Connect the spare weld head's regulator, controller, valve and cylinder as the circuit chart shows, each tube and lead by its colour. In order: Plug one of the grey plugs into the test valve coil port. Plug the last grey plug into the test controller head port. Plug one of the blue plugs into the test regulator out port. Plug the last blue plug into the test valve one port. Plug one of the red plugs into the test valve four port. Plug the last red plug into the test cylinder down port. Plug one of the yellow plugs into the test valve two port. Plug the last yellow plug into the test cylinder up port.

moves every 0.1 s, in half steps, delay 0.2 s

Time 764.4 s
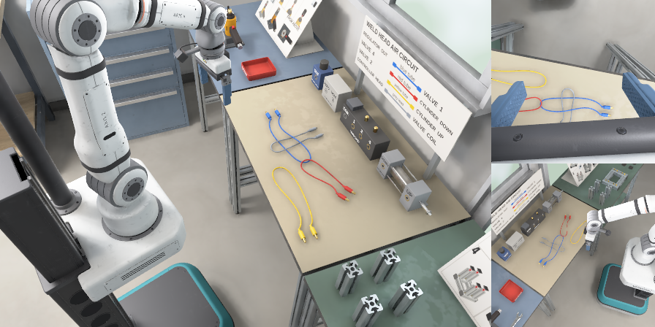C550 R475685472500600500442500582110e422590404

hold
B500500503
B500500510
B500500522
B500500537
R498500501 B500500551
B500501562
R498500501 B501501575
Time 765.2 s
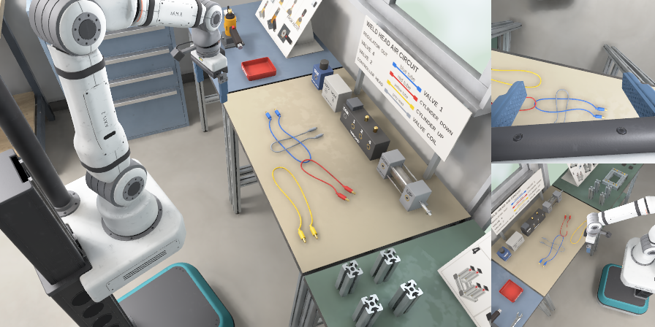C550 R471685475500600500439500579110e422590404

B501501588
R499500503 B502501598
B501501607
B501502611
R499500498500498500500 B501504615
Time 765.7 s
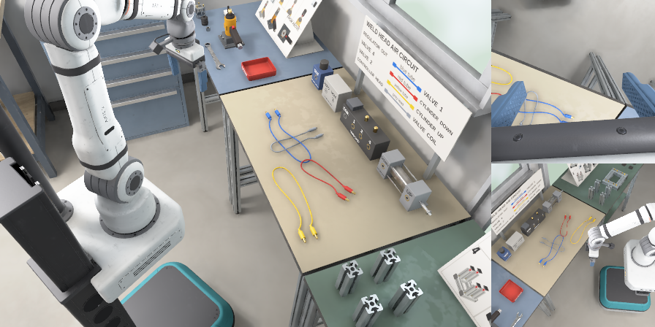C550 R453685486500600500424500565110e419590407

B502505617
B501504616
B499503612
B504509599
B505510588
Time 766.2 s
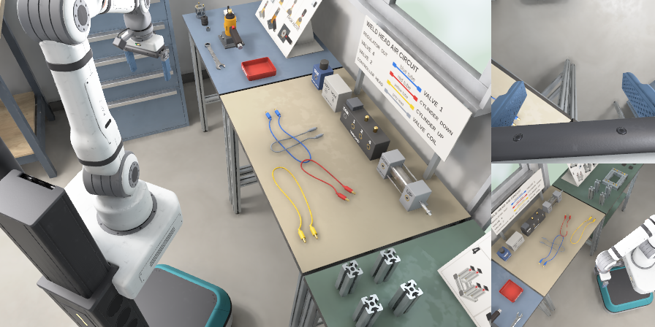C550 R422686494500600499407500537110e415590409

B500504571
B500505568
R502496495 B500509556
B498507547
R504500500500502500500 B497506539
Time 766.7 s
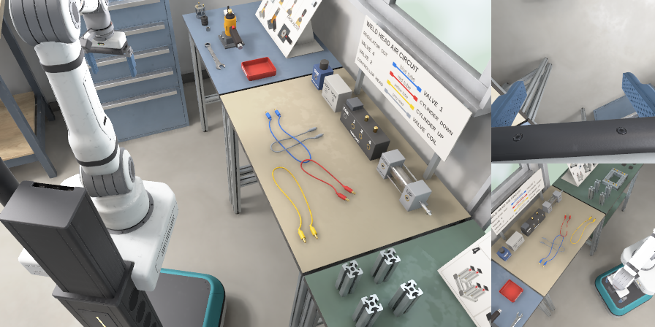C550 R395685496500600500401500513110e409590412

B498508528
R498502505 B498508515
R498504505 B499508503
B502508491
R503498497 B504508478
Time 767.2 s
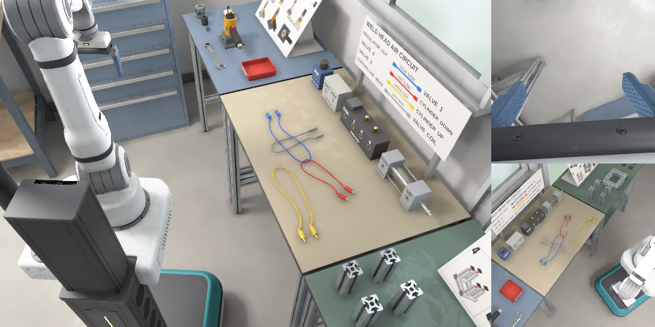C550 R387686497501600500400501506110e407590412

B507507462
B510507446
R504500500 B512507431
B514506417
B517504405
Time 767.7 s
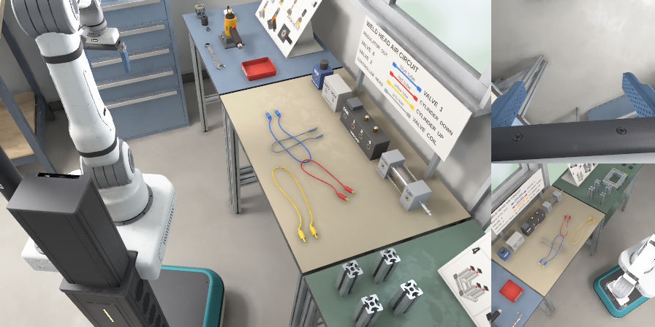C550 R393685502500600500401500511110e408590417

R503500503 B519503393
B521503382
R499500498500502500500 B523501375
R502500499 B525499370
B526498364
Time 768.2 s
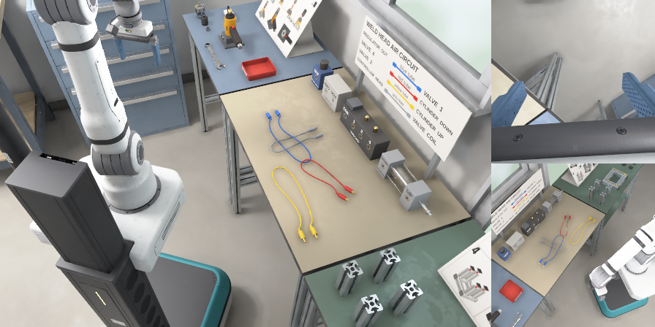C550 R417685513500600500405500531110e414590426

B525498358
B527494360
B531489369
B528493377
B524494383
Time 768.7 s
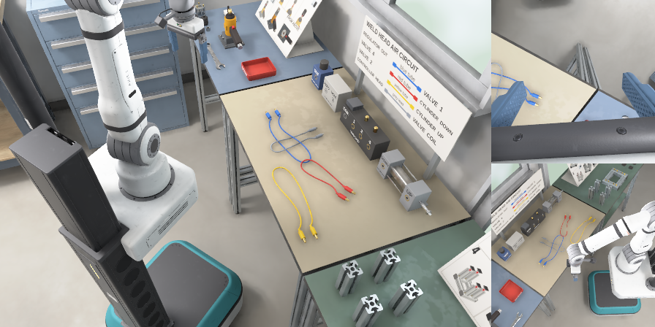C550 R459685518501600500421501561110e427590437

B527487401
B529484420
R514504497 B524490431
R477496507 B523489437
B522484452
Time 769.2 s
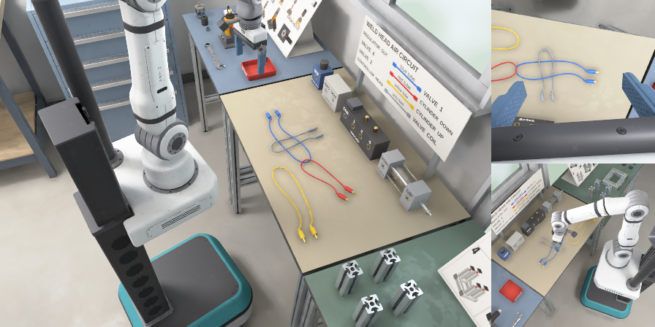C550 R504686506499600500449500586110e442590443

R516502492501498502500 B517485454
B512486458
B510483469
B508481476
R506502498 B504482480
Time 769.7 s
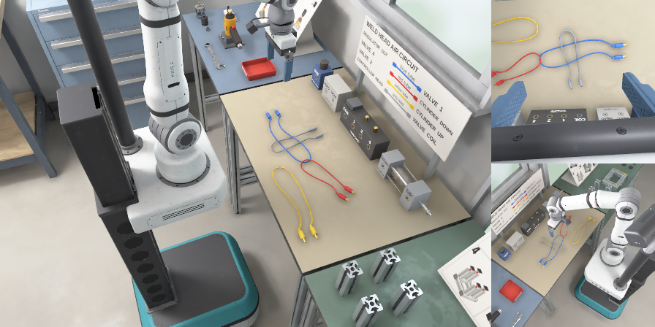C550 R523685498500600500465500594110e454590446

B502481485
hold
hold
hold
hold
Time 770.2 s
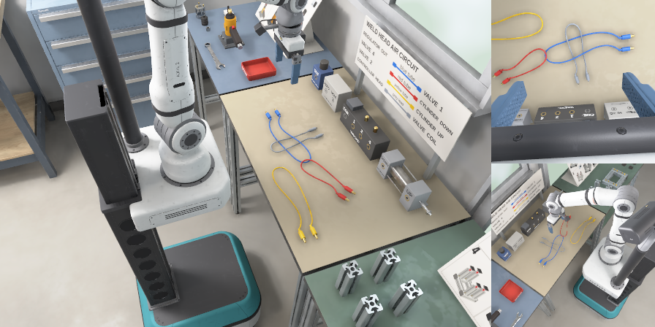C550 R528685495500600500469500595110e458590446

hold
hold
hold
B500500500
R500504500
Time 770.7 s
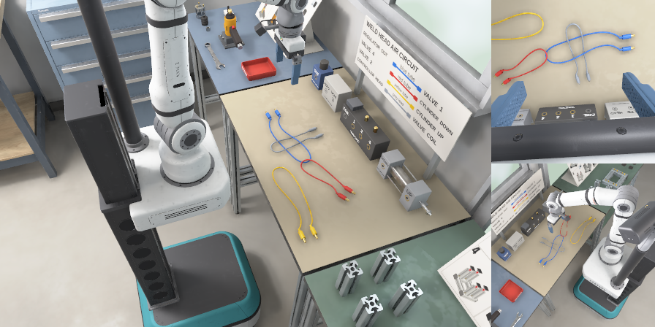C550 R528685495500600500469500595110e458590446

R500514500e500514500
R500528500e500530500
R500540500e500542500
R500548500e503544501
R500552500e503544501
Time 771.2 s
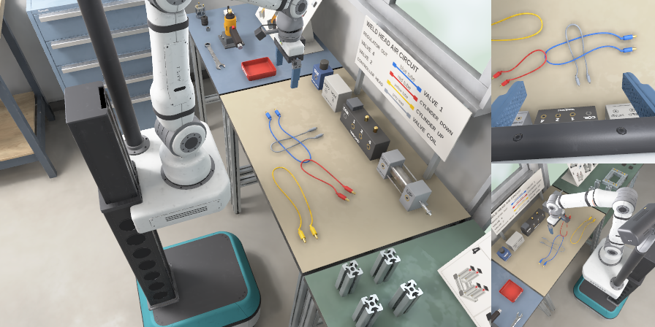C550 R528690495500600500469500595110e458593446

R500548500e501544502
R500546500e500544500
R499544498e500544500
R500542500e500542500
R500540500e500542500
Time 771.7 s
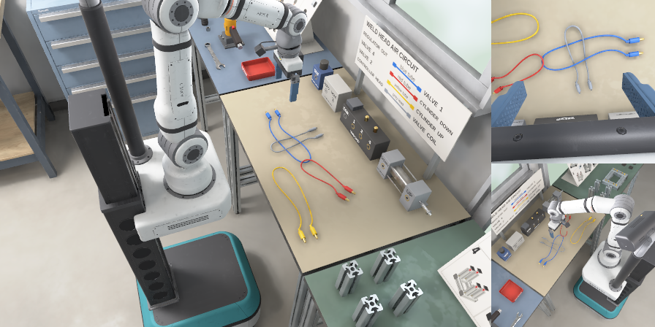C550 R528703495500600500469500595110e458605447

R500540500e500542500
R500542500e500542500
R500542500e500542500
R500542500e500542500
R500540500e499542498
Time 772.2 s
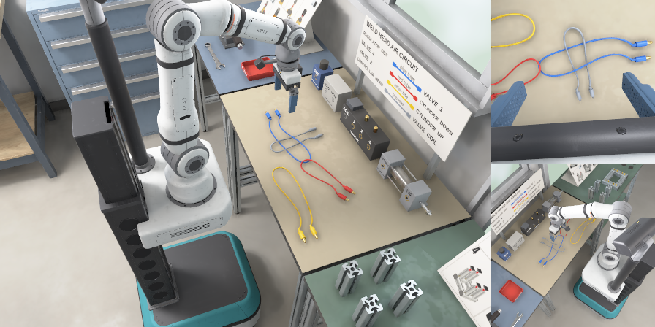C550 R528714495500600500469500595110e458616447

R500534500e497542497
R500524500e494538496
hold
R500502500
hold
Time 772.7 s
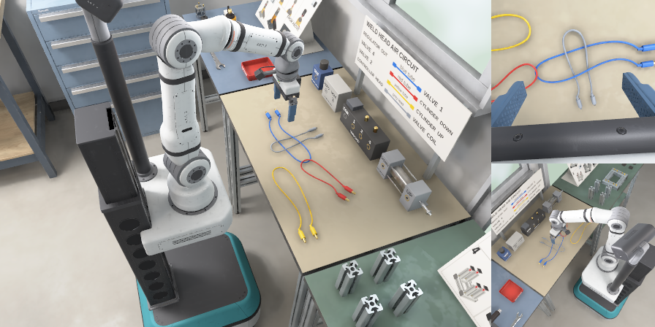C550 R528723495500600500469500595110e458627446

hold
hold
R517514506501496497460
R539530513502492495460
R566546521503490492460
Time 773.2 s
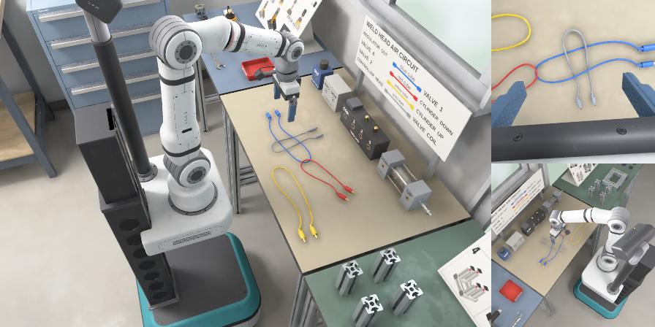C550 R529723495500600500469500595110e458628446

R584556527505488490500
R593562530504486488460
R595562529506486487460
R591564529506486487460
R583566525506486489460
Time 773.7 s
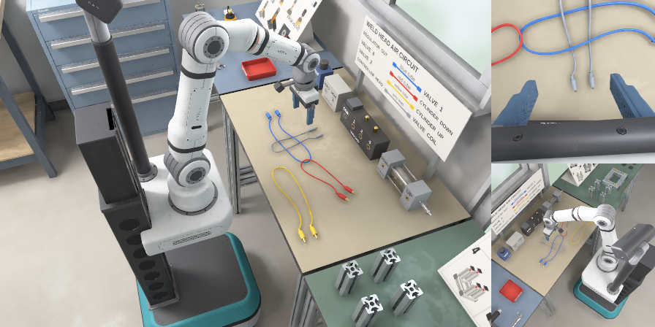C550 R548737502507600503459500591078e473630456

R562560521505488490464
R539546513503490492500
R517524506
hold
hold
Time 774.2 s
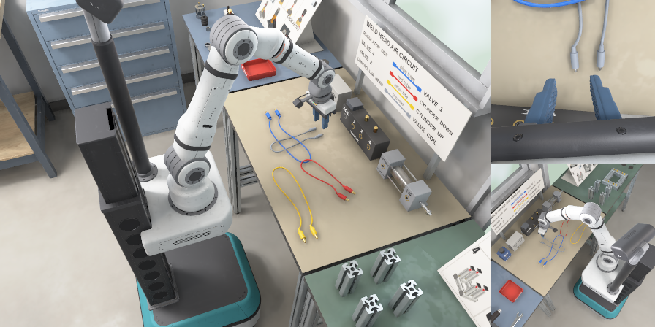C550 R564751507514599508449500586033e490637464

hold
hold
R499534503
R498566505502502499500
R498576505
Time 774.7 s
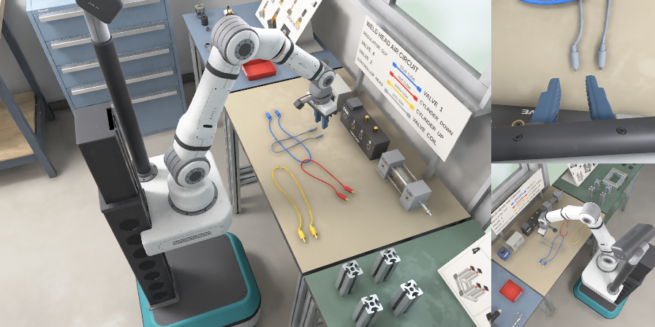C550 R565752507515599509449500586029e491638464

R498564501
R498542501
R500524500
hold
hold
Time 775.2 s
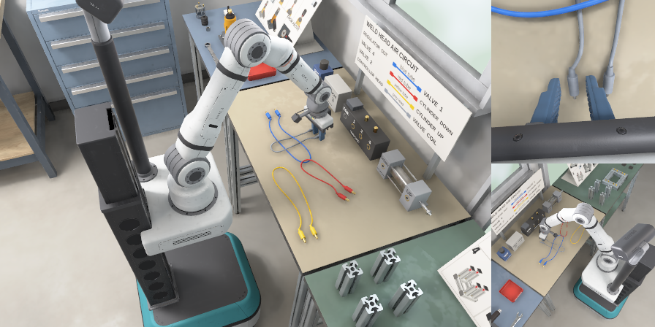C550 R564768508515598509450499587029e498643469

R500500500500500500472
hold
hold
hold
hold
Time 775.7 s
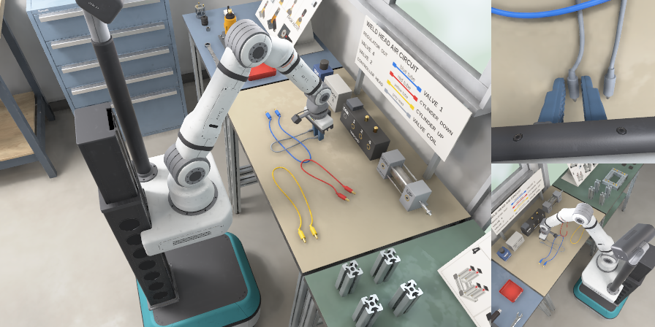C550 R564769508515598509450500587014e499643470

hold
hold
hold
R500476500500504500500
R504452505500510500500
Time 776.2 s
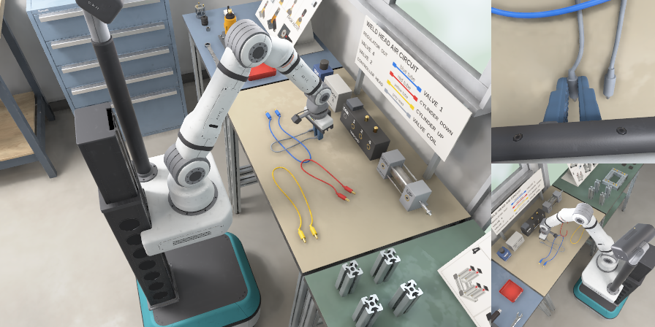C550 R564769508515598509450500587011e499644470

R518430519499514498500
R535426534500516500500
R556456549500518500500
R569494555500518500500
R562524544500514500500
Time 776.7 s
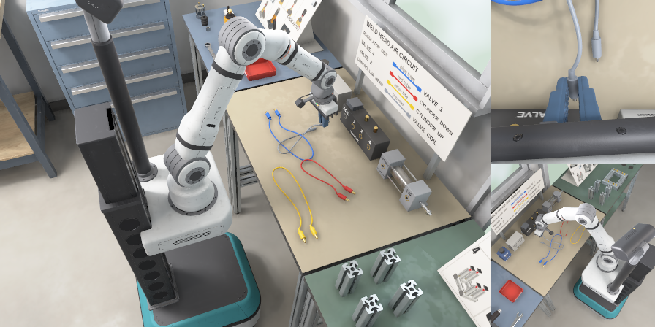C550 R570754513516598507460500591011e495641468

R544528526500510500500
R521516509
hold
hold
hold
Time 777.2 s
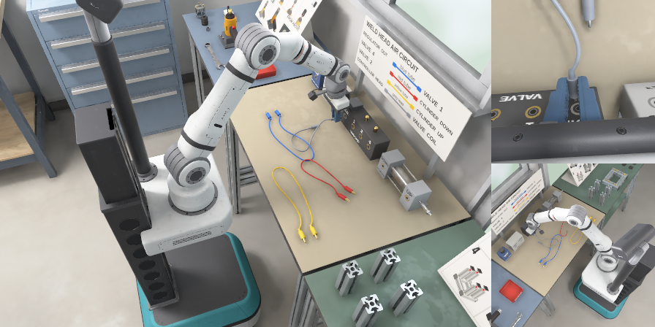C550 R581759521516599505469500595011e505649476

hold
hold
R500500500
hold
R509502507
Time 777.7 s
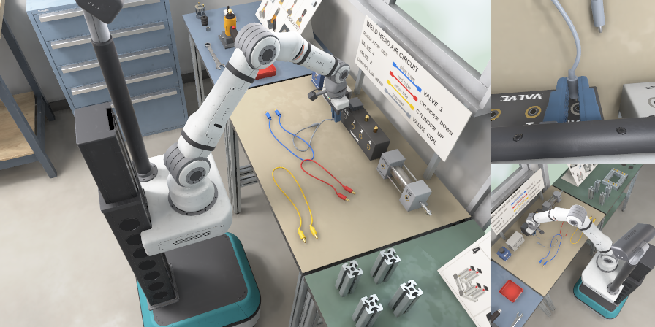C550 R581759520517598506468500595011e505649476

R518502512
R520502514
R518500508
R514498503
R512500504
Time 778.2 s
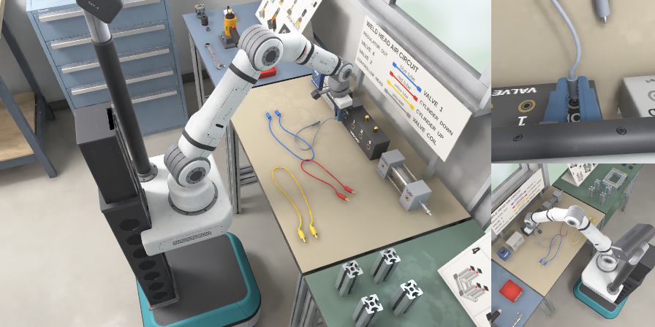C550 R585759523516599505468500595011e507651477

R517500504501500497500
R519500505
R520500507
hold
R504500500
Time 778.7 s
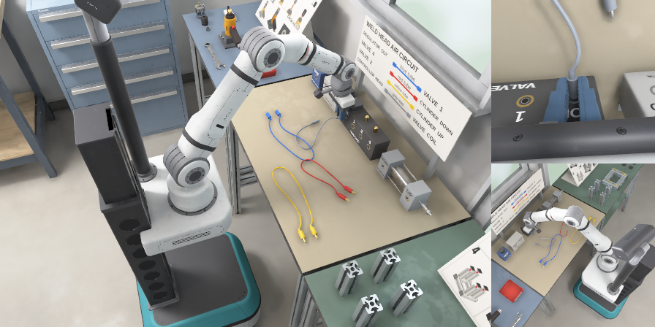C550 R587759523516599505468500595011e509653478

R499500498
R497500499
hold
hold
hold
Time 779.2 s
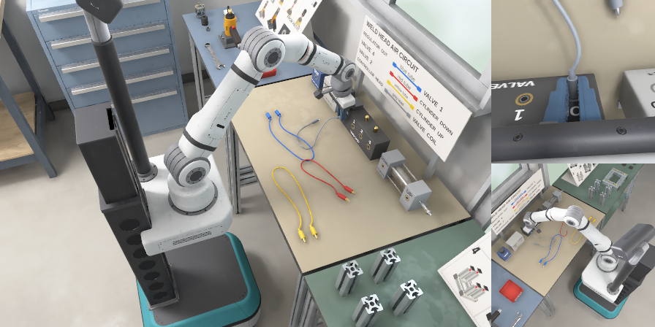C550 R587759523517598506468500595011e509653478

hold
hold
hold
R497498499500500500510
R497498499500500500507
hold
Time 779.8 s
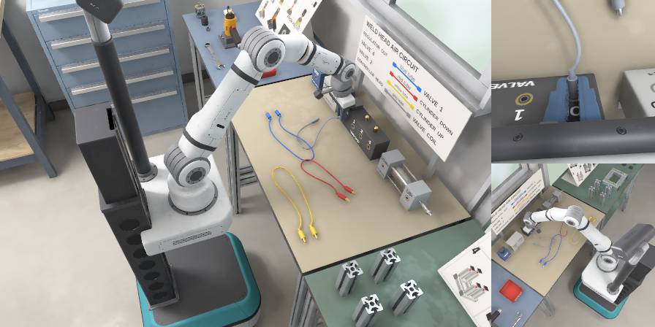C550 R587759523517598506468500595011e509653478

hold
R497492499500500500511
R495472498
R484454498500496500500
R459448499500484500500
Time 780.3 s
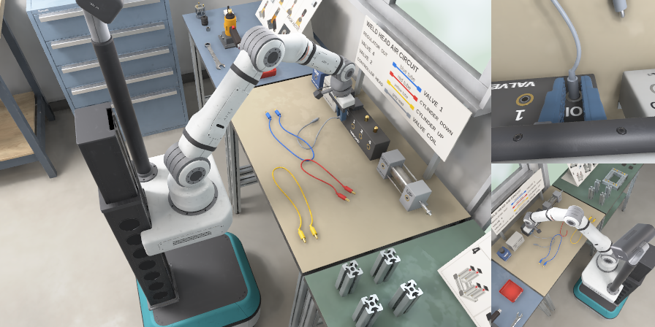C550 R587759523517598506468500595020e508652477

R431456505498472501500
R410476518498464501500
R411500524501464502500
R432518523501470502500
R461522515500480500500
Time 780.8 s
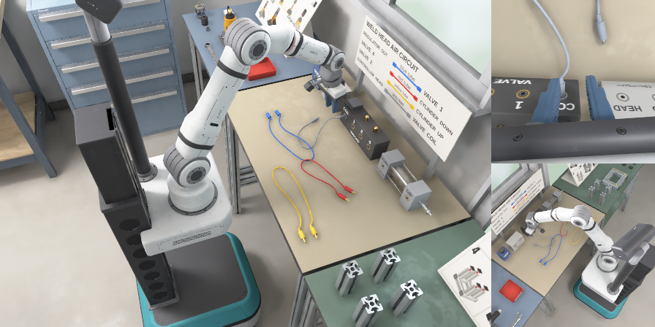C550 R573748525516598508452501588029e497644474

R484516508
hold
hold
hold
R500534506500496500500
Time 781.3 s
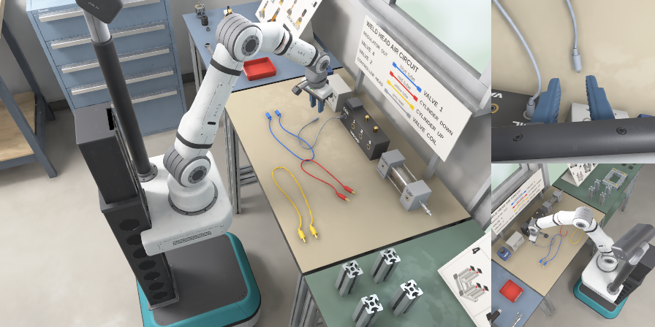C550 R563752528514598511439500579029e493642474

R501566513500492500500
R501578513499492503500
R500564506500494500500
R500542500500496500500
R500522500
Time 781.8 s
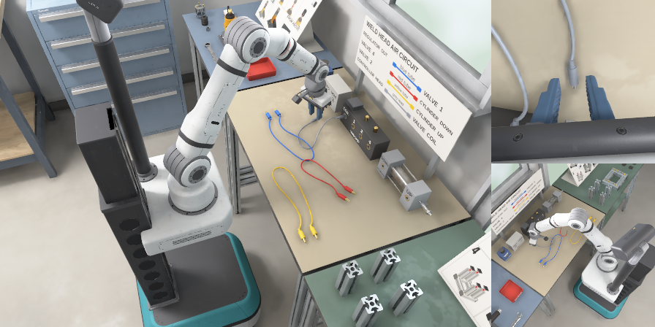C550 R564764530513599511435500576029e498646478

hold
R500500500
R500500500500500500472
hold
hold
hold
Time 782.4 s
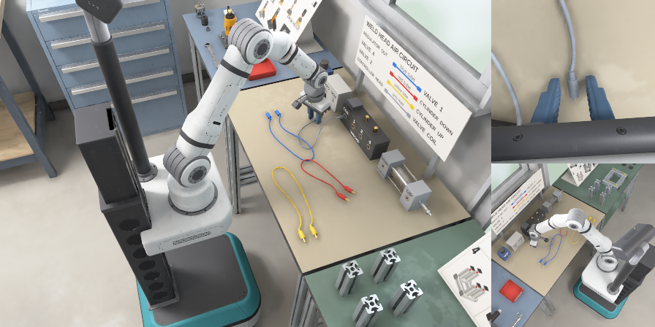C550 R564769530513599511434500576029e501649480

hold
hold
hold
hold
hold
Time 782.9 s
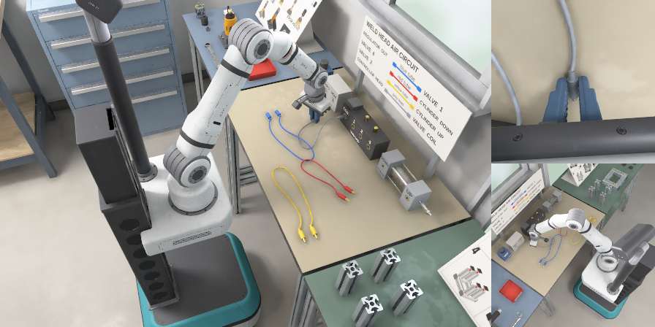C550 R564769530513599511434500576011e501649480

hold
R500478500501508497500
R501456504503516497500
R503434518503526497500
R512430536501532497500
R526456556501532497500
